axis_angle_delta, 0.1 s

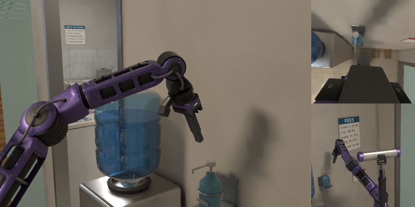R 654 -61 1287, 45 -1 -89, -2 -100 0, 0. Camera 6 -669 1554, 61 77 -18, 78 -62 0

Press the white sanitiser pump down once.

position: 4.7 2.1 -1.7; rotation: -0.08 -0.99 -0.14 3.6; gripper: 0.0
